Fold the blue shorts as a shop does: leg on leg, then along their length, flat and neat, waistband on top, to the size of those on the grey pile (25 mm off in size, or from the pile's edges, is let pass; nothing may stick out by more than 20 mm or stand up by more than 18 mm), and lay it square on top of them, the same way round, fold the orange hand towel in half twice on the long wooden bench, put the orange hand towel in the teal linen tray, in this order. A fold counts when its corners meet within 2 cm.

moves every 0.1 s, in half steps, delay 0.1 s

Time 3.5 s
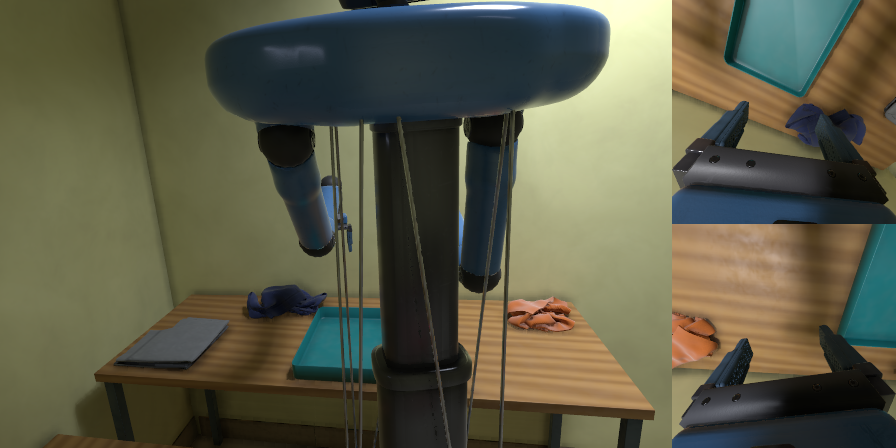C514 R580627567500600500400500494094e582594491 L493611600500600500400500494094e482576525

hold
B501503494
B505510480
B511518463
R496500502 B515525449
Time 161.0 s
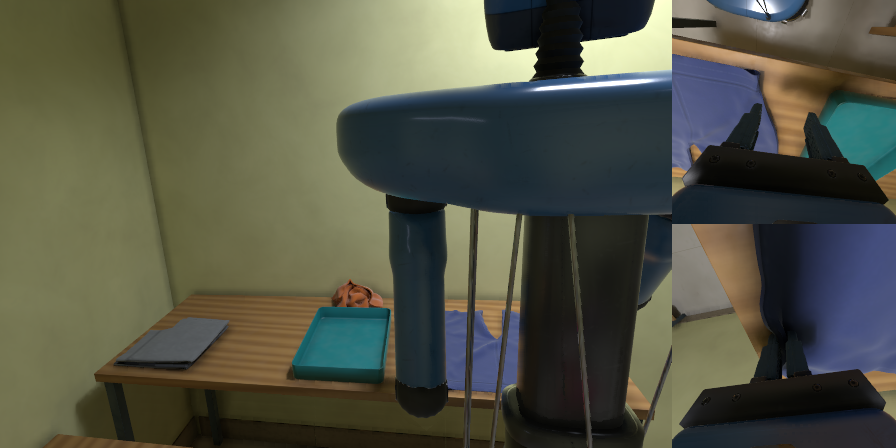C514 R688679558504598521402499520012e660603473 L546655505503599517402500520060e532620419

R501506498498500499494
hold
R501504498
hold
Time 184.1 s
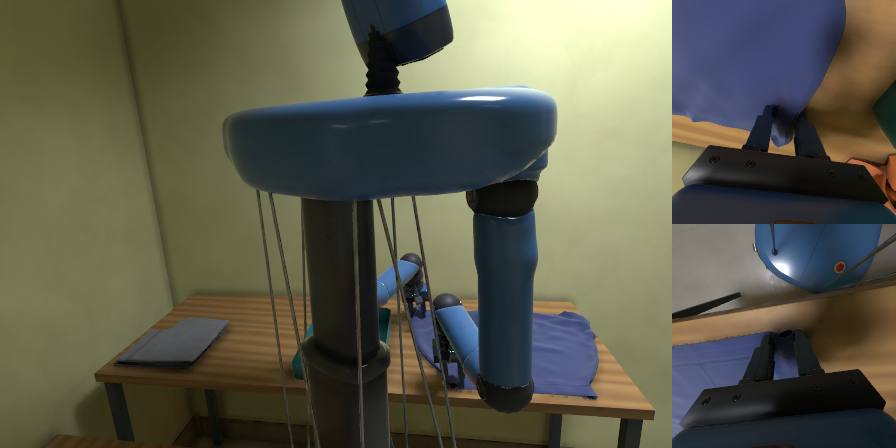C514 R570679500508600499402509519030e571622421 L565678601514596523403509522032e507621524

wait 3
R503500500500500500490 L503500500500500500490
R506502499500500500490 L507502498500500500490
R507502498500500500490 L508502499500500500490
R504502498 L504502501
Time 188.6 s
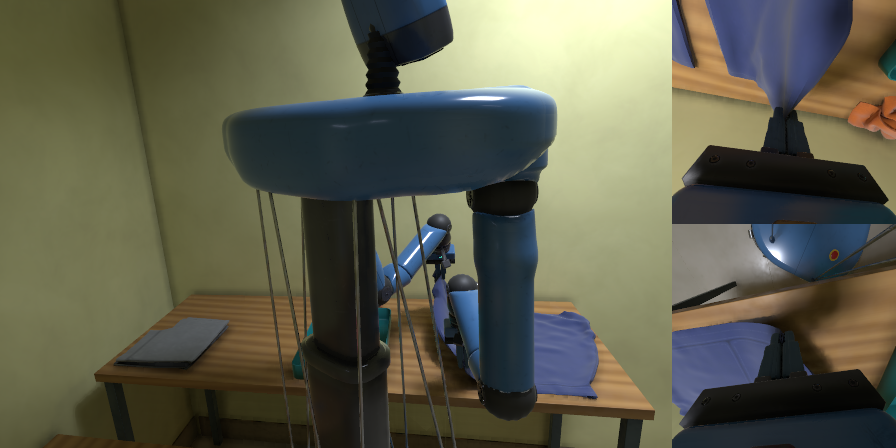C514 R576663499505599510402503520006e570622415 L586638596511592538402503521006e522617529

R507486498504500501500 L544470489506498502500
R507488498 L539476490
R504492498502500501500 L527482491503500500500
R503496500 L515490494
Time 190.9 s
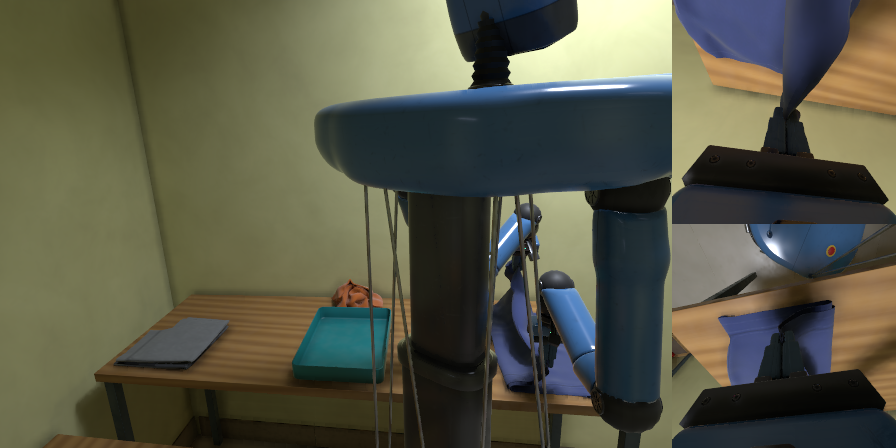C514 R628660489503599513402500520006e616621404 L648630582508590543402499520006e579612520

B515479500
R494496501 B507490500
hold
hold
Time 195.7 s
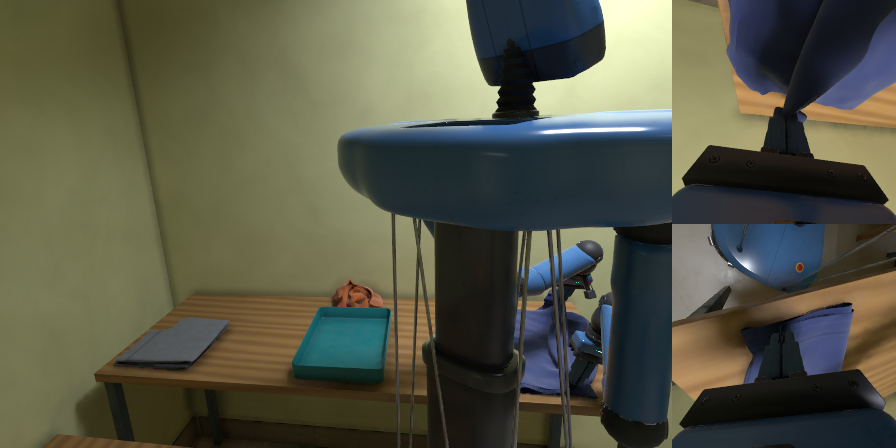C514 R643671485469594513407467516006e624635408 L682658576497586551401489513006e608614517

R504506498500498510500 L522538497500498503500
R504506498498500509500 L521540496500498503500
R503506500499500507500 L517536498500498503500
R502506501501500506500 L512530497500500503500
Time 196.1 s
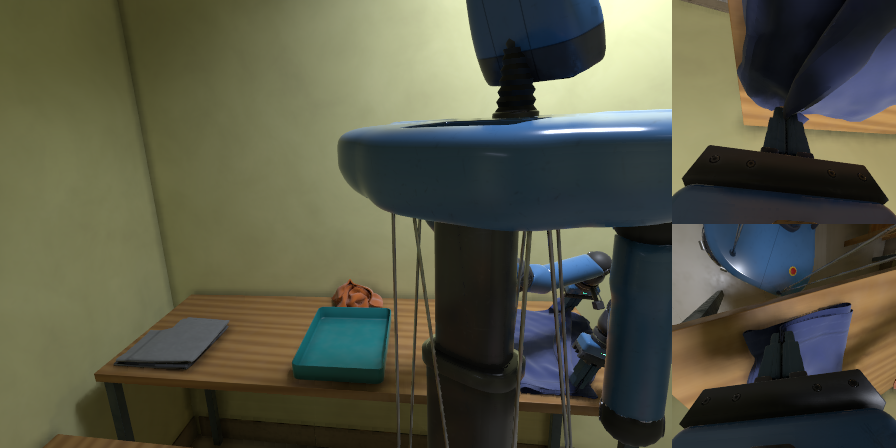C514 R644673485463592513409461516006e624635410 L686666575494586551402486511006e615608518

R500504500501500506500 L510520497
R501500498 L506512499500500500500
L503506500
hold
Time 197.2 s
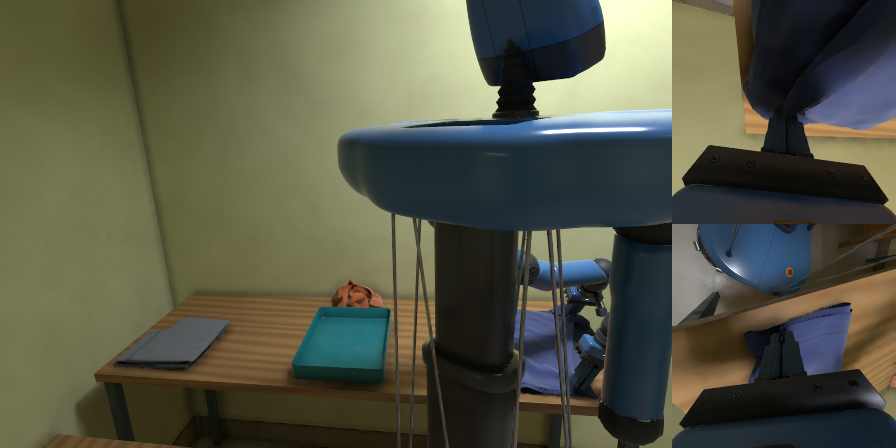C514 R644674485460591513411458516006e624635411 L689671575493586551402485511006e619603519

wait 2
L503498500
L504498498
L508500496500502497500
L511500493
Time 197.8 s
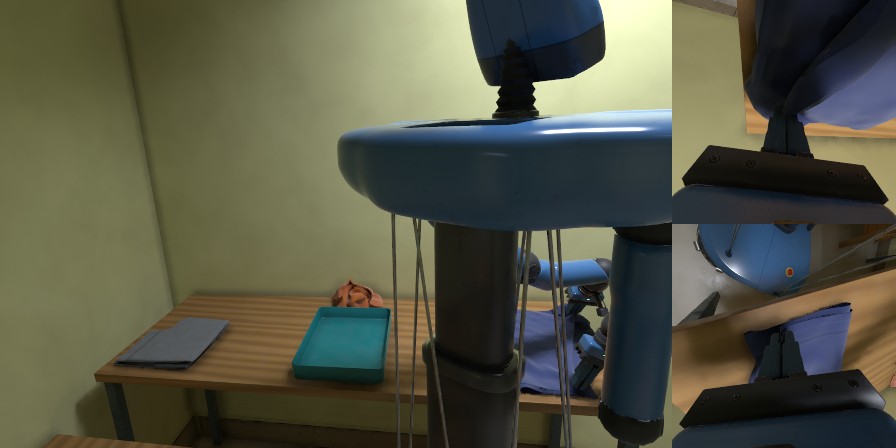C514 R644674485460591513411458516006e624635411 L689671575493586551402485511006e620603519

L511500493499502494500
L509500495499504494500
L505500497
L505500497
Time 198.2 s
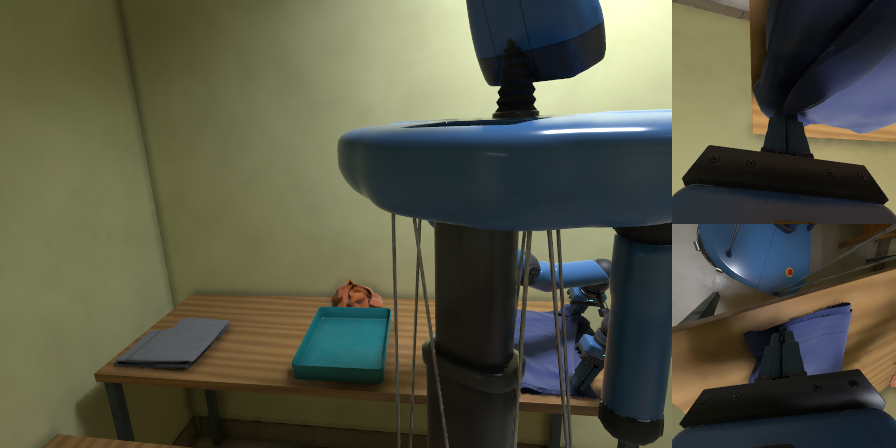C514 R644674485460591513411458516006e624635411 L692671573497586551402489514006e619604518

L503500500500500497500
hold
L500500500500500500500
hold
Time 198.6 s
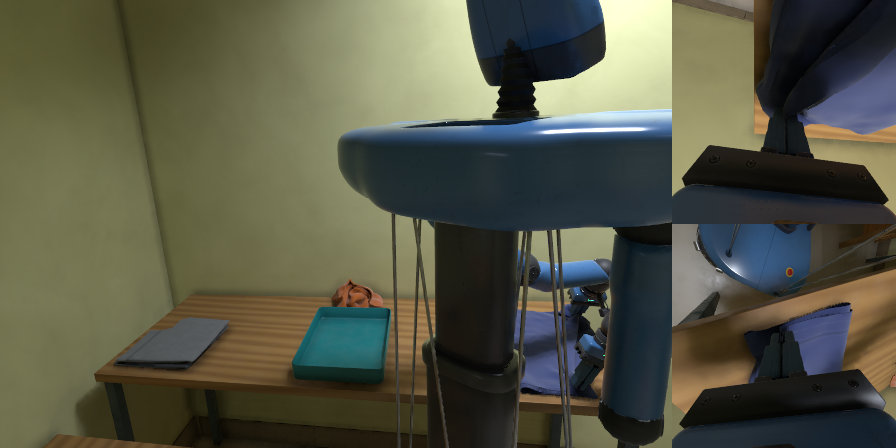C514 R644674485460591513411458516006e624635411 L692671573498586551401490514006e619604518

hold
hold
R504502498500500497529 L503500500498500499528
R510504497499500494500 L507502498500502497500
R519504495497500490500 L515504497501504493500
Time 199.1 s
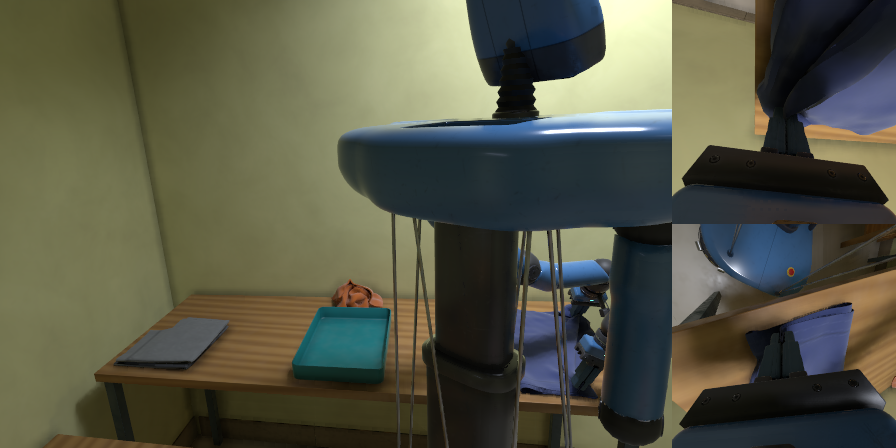C514 R645674484461591513410459516008e624635411 L693672573498586551401490514006e620603518

R528504494495500483500 L524504496497506490500
R529502495496500482500 L528498494497506490500
R527500495497500485500 L529494492499506489500
R525496494497500485500 L530494491499506489500
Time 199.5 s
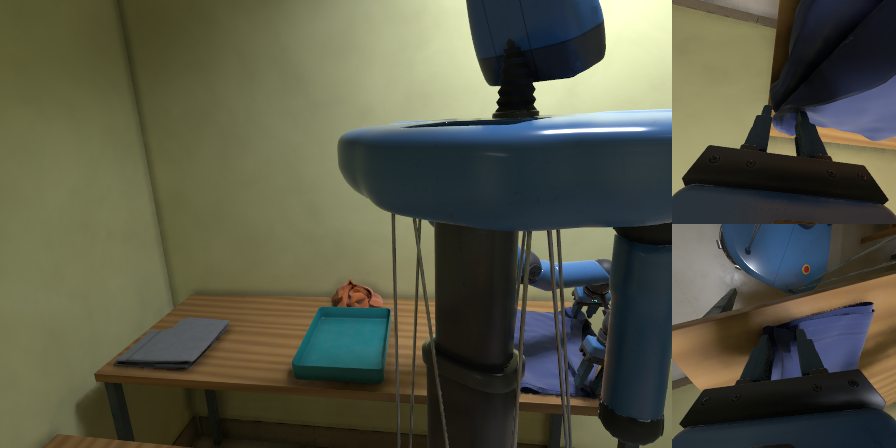C514 R650675483471595511406470517035e624635411 L698672572506587550402497518034e620603518

R525494494498500483500 L529492492497506490500
R526492493498502486500 L529488492499506489500
R528490494499502489500 L526488493501506488500
R527486495500500487500 L523486493501506488500
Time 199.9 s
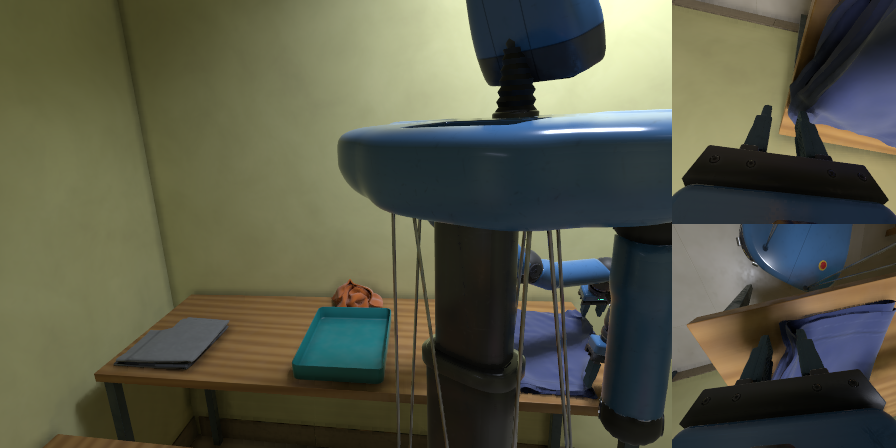C514 R655674482481598509404480518035e624635411 L704670570514586548402504522034e621602518

R524484496501500488500 L523482493500506490500
R522482494500502490500 L523482493500506490500
R521482496500502490500 L522480494502506491500
R514486498501500493500 L514486495501504493500
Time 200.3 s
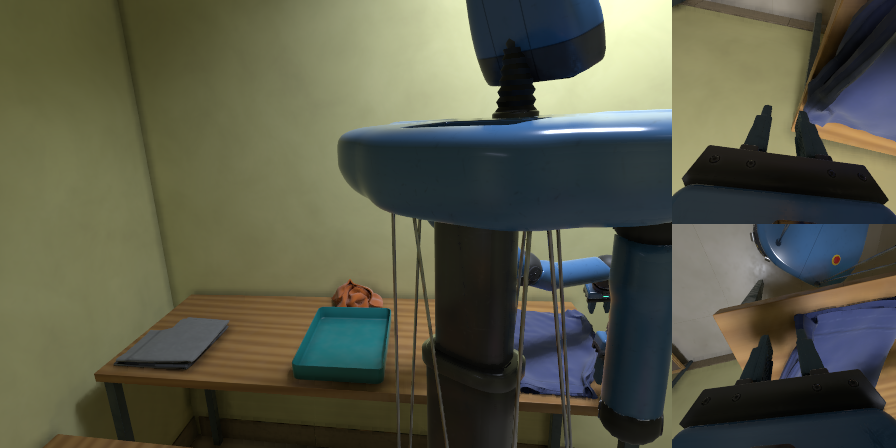C514 R662670481490599510402489519035e624635412 L709666569524584548404512527034e620603517

R508492496 L508490496
R504496498
L503498500500502500500
L500500500
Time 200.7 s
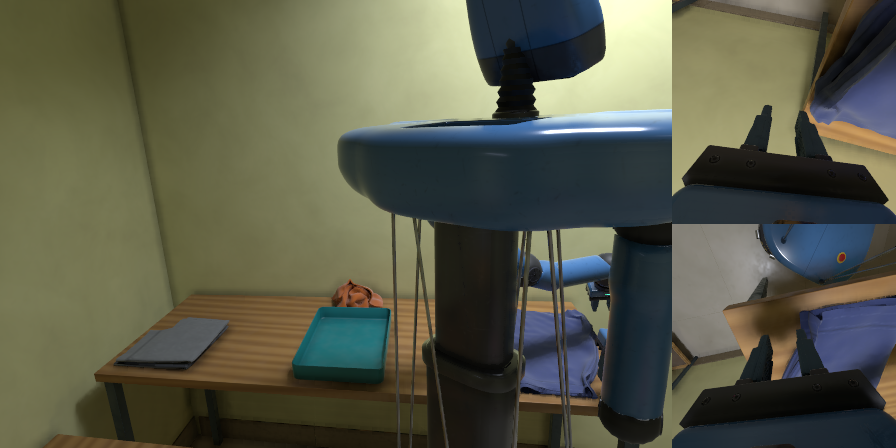C514 R663668481493599510402491519035e625635412 L711665568527584548405515528034e620604517

hold
hold
R500490500e498492499 L500490500e500494500
R500476500e498478499 L500476500e500478500
R500462500e498464499 L500462500e500464500
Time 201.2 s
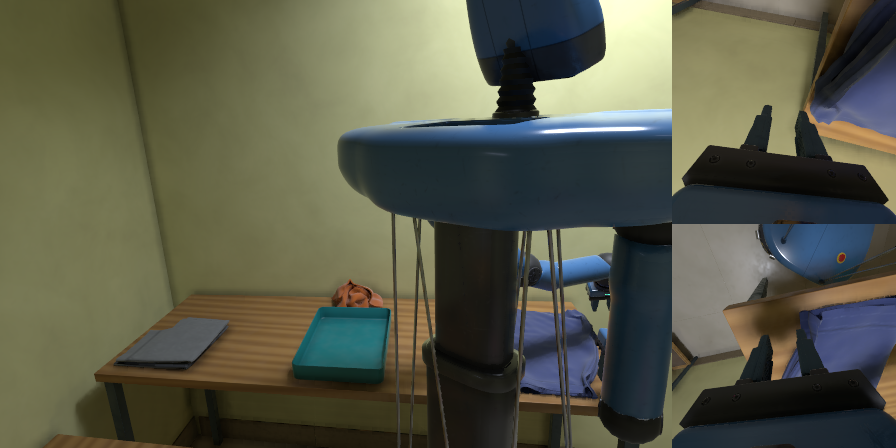C514 R663667481493599510402491519035e625634412 L711664568527584548405514529034e620604517

R498452499e500458500 L500450500e498460499
R498448499e502458501 L498448499e498462499
R500452500e502460501 L498454499e498462499
R500460500e500460500 L500460500e500460500
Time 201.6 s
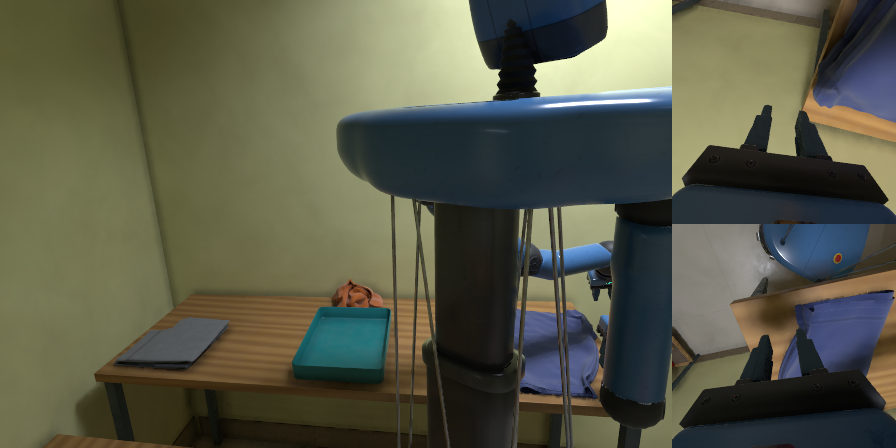C514 R663657480493599510402491519035e625626413 L711654568527584548405514529034e619595517

R500462500e498460499 L502460501e500460500
R500462500e498460499 L500462500e500460500
R500462500e498460499 L500460500e500460500
R500464500e498460499 L500464500e500460500
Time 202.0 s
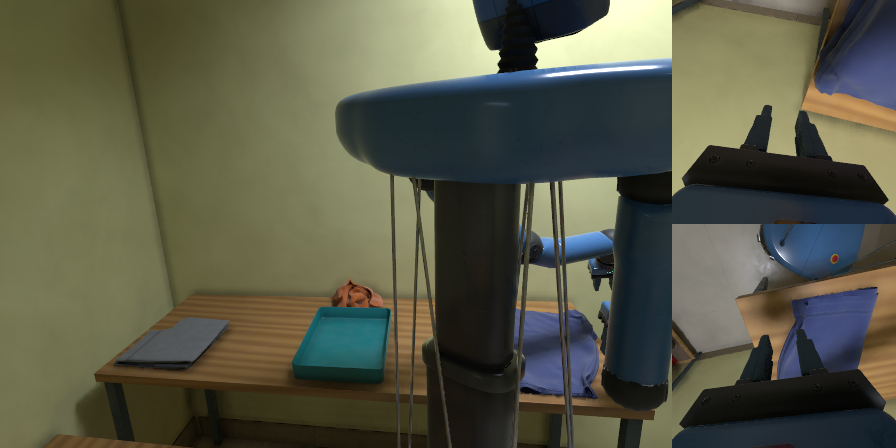C514 R663648480493599510402491519035e625617413 L711645568527584548405514529034e619587517

R500474500e497462495 L500474500e500460500
hold
hold
hold
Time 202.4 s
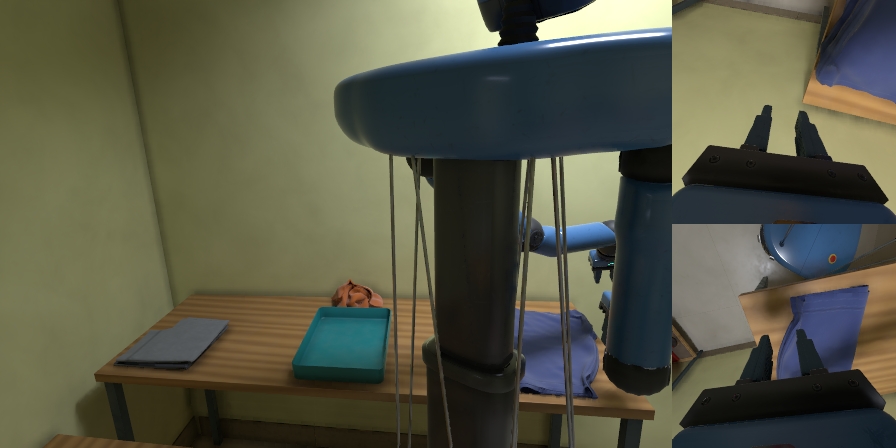C514 R663643481493599510402491519035e625610412 L711639568527584548405514529034e620579517

L500498500
hold
R498498499501500498515 L498498499500500500515
R498496496501498498500 L492494497500502500500
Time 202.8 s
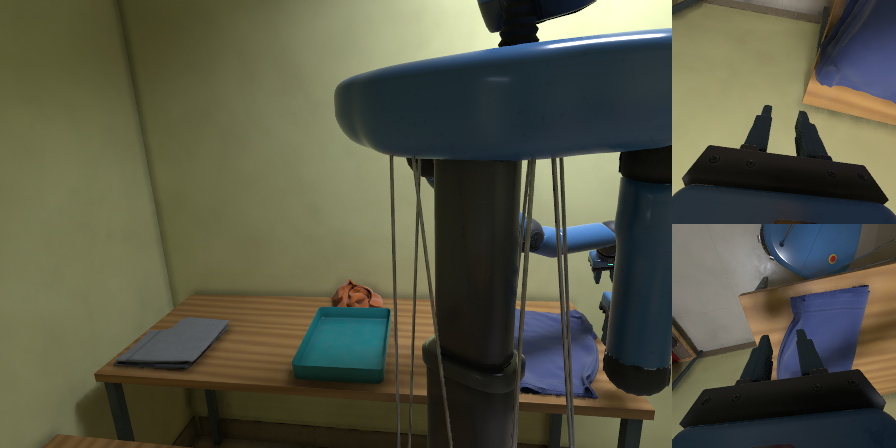C514 R664643481492599510402491519035e625610412 L711640568527584548405514529034e620579517

R499494492 L483492489500508503500
R501490486500494497500 L466490481502514507500
R502488481500492497500 L453486473503520510500
R500488480501490496500 L445484467503526512500
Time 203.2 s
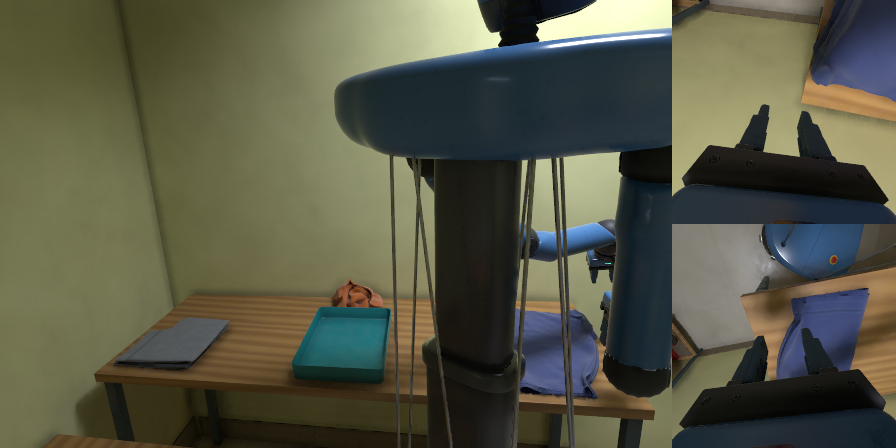C514 R664642479494599510402492516050e624610411 L707638566528584546407512534048e615585515

R499488479501488496500 L439482465502528514500
R499488479501488496500 L437486463502528514500
R500490480501490496500 L437488463503528515500
R500492484501488496500 L442492464502528517500
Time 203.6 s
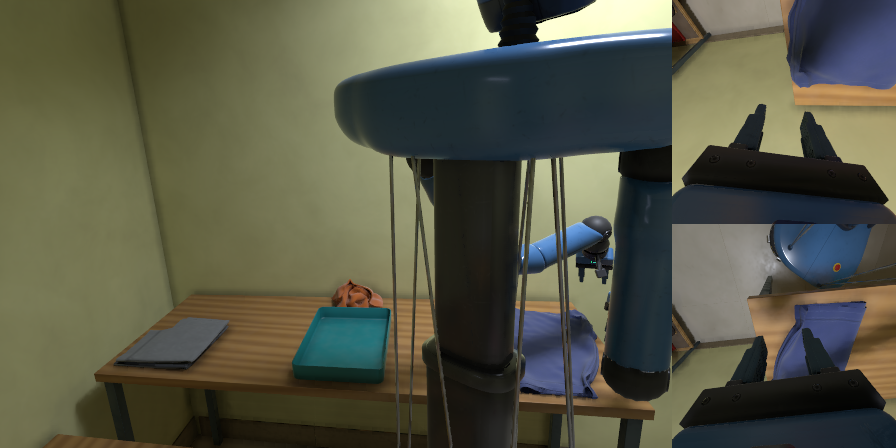C514 R664640475495599510401494509050e621610408 L696635559529586543414504551049e602596511

R498494486501488496500 L443494466502530517500
R497494488501488496500 L443494466502530514500
R496494489501488496500 L443494468502528514500
R496496492502490497500 L445496470503528515500
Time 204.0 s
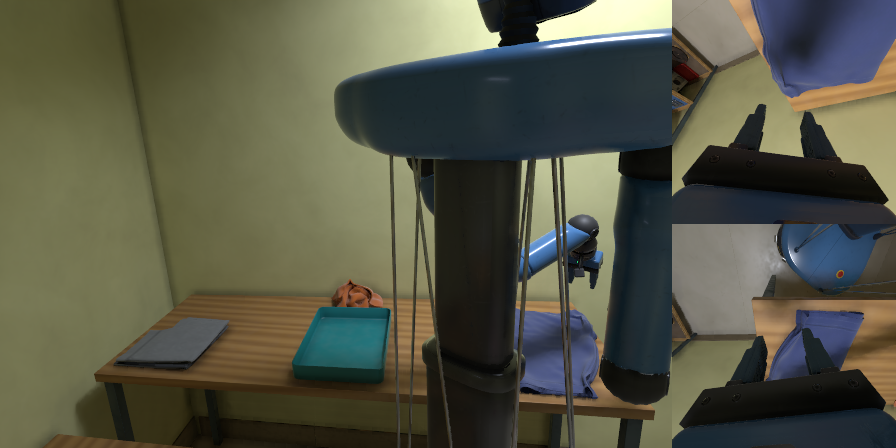C514 R663638471498599511400498499050e619609405 L681633550528588537430493571049e591602507

R497496495502490497500 L445498470503528515500
R495496496501488496500 L446498468500528516500
R495498496501488496500 L449498468500530516500
R495500496501488496500 L451500469503530515500
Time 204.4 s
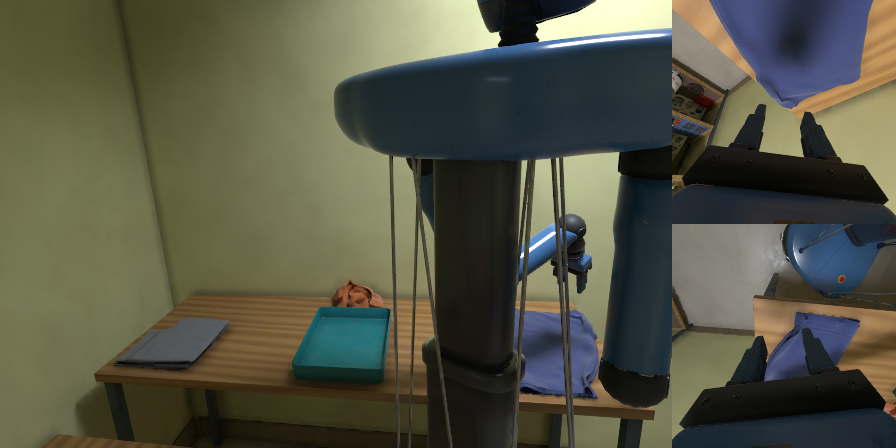C514 R662637470500599512400501490050e617609403 L669632544526591533448485584049e582606504

R494500498501488496500 L452500470503528515500
R494498501501488496500 L453500473502528514500
R494498501501488496500 L454500474502528514500
R494500501501488496500 L455502473502530514500
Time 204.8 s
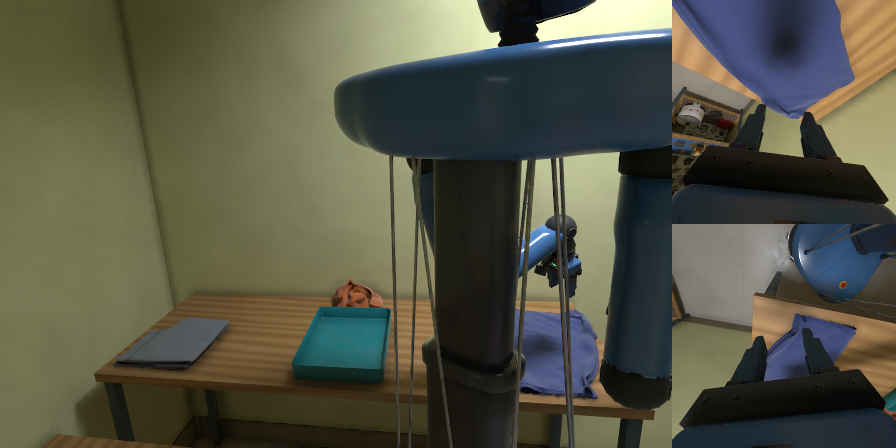C514 R661637469502599513402504481050e616608401 L658632537523593529470478593049e574608501

R492502501501486496500 L458502472501530511500
R491504505501484496500 L460504474501530508500
R493506509502482494500 L463508473501532508500
R490508513501482493500 L463512476501532508500
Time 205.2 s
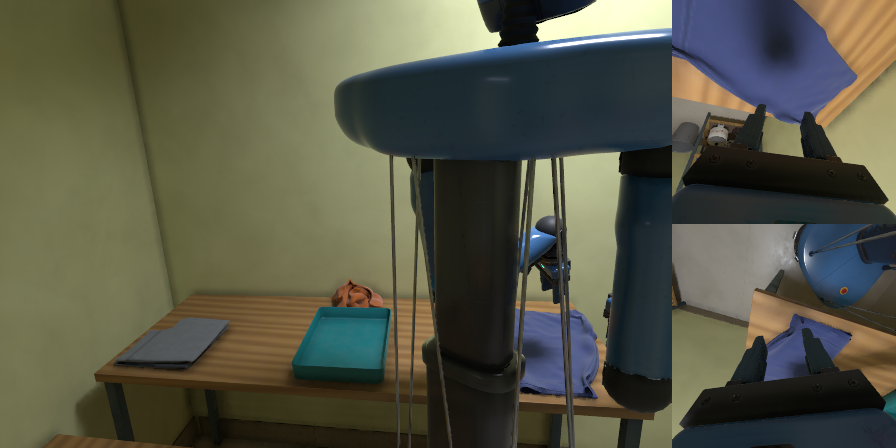C514 R660637469504599514404508472050e616607399 L650632532521594526491475597049e566610499

R486510517499484494500 L463516476499530507500
R486514522501482496500 L464520477501530506500
R487518523502482494500 L464522477501532506500
R485520526501482493500 L464526477501532508500
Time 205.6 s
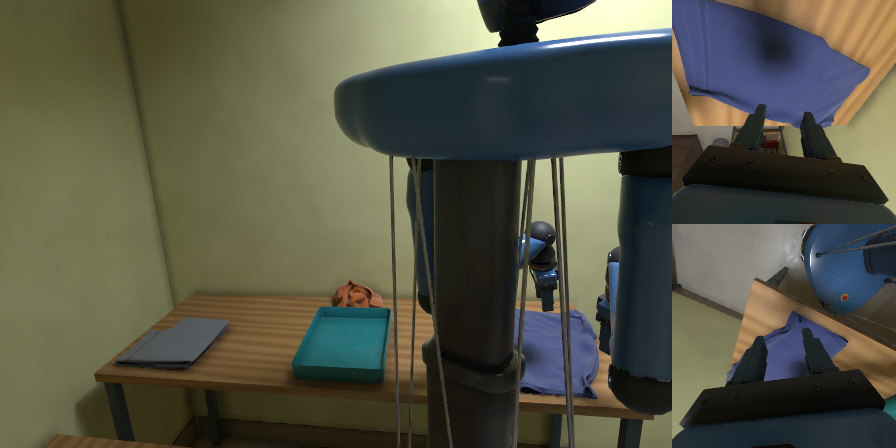C514 R657640474506599515410512458050e618607397 L641636526522595521519475595049e556611497

R482520529499482494500 L463528479501530508500
R481522534501484496500 L465530480501530506500
R482524536501484496500 L466532478501532506500
R480526535501482496500 L469534478499532507500
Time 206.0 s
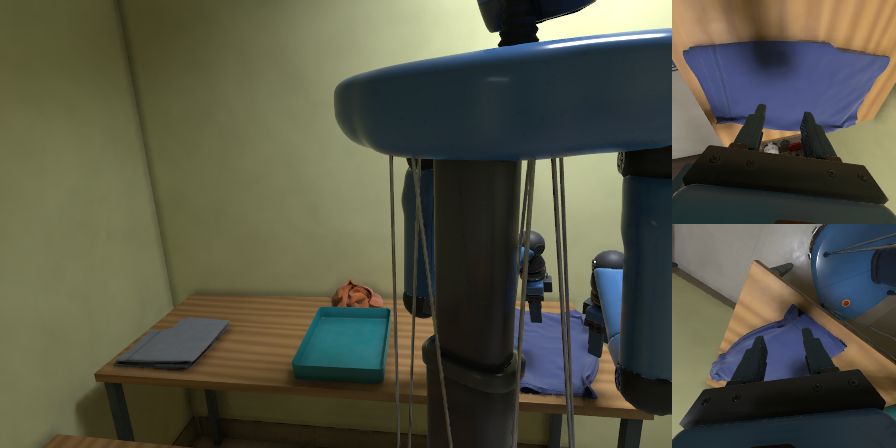C514 R653645480509598516417516446050e621608398 L633642521521596516542476587049e546610494

R480526535502482494500 L470536479499530507500
R483526535502484494500 L475534480501528506500
R485522532501488496500 L481528482501524506500
R488516521500492497500 L486518489502516504500
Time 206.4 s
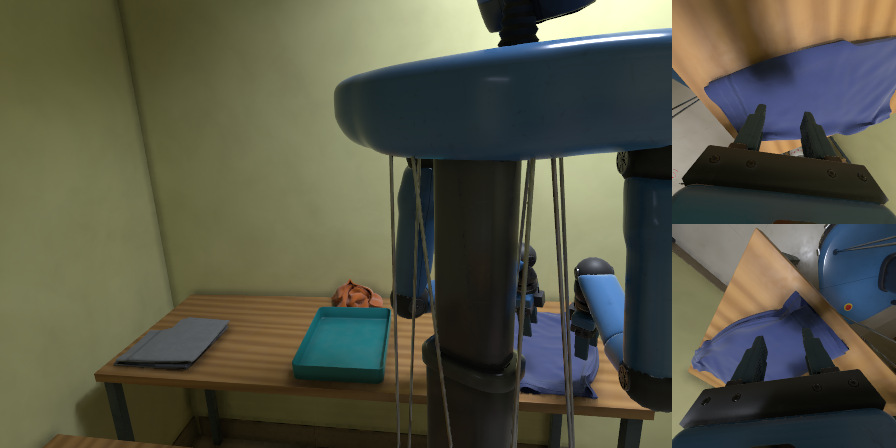C514 R649651488511598518426520436050e625609401 L627650516520597512563478575049e538609493

R495508513500494500500 L491510495500510503500
R498504506 L497504498
hold
L500500500
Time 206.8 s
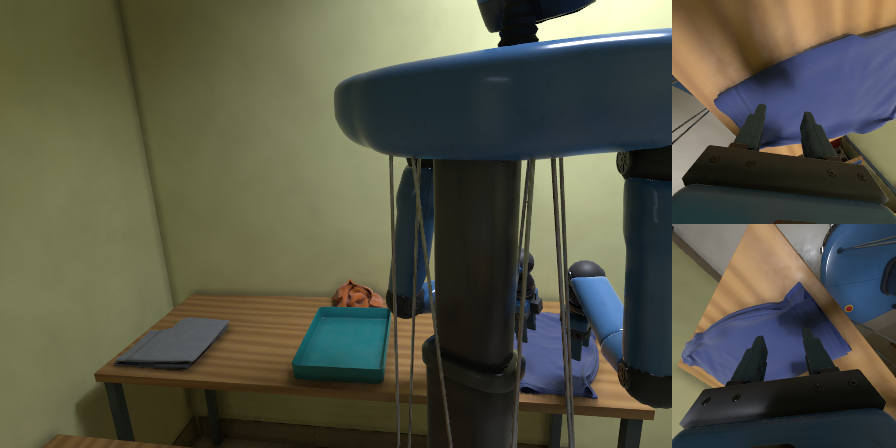C514 R648653491511598518429521433050e626609403 L624653515518598511570479569049e537609492

hold
B500499501
B499495508
B496487520
B494479533
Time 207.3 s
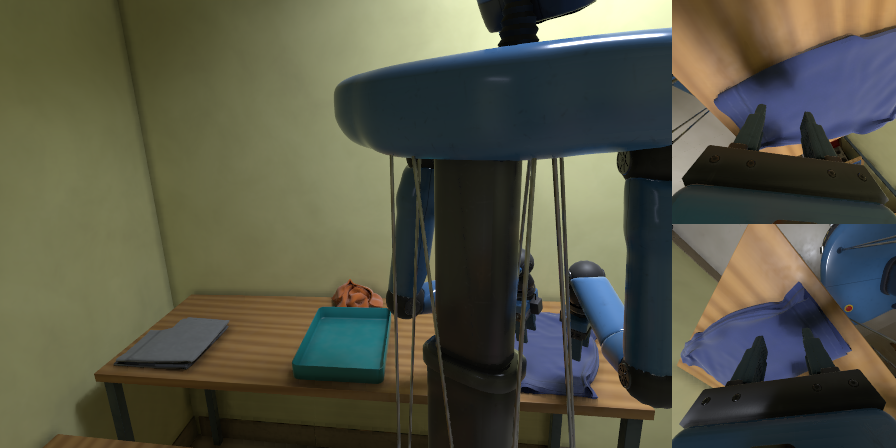C514 R647653492511598519430521432050e627609403 L624653515518598511569480570049e537609491

R502498494501500498500 B492471545
B491465555
B489460564
B489457569
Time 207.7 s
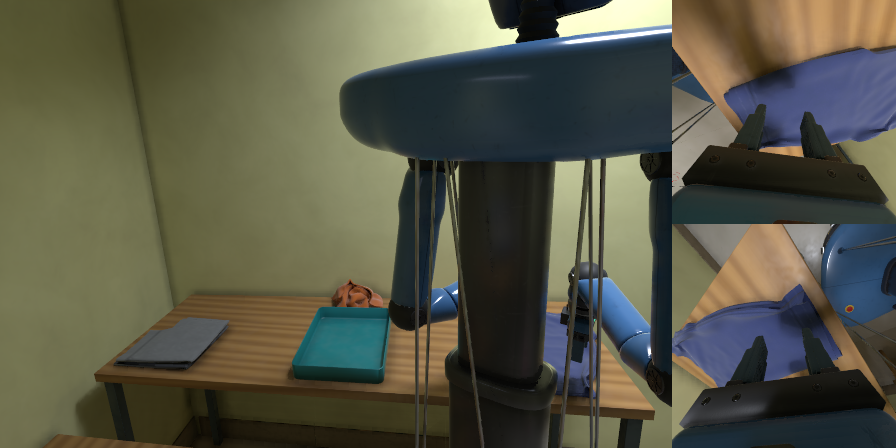C514 R647653490509598520438521425050e638609399 L621653510517598512561480577049e537609475

B489454573
B489454574
B489455571
B490458567
